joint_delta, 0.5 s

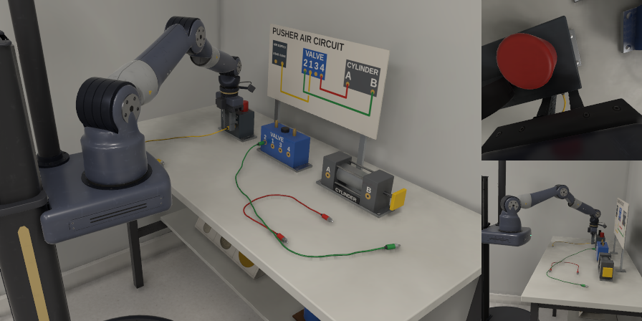R joints -35 80 32 0 68 31, 594 379 833, 0 0 -100, 8 -100 0, 24. Torso joints 565. Base. Camera -207 -975 1460, 48 76 -44, 85 -53 1

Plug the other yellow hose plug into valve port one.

R468363738499398685503
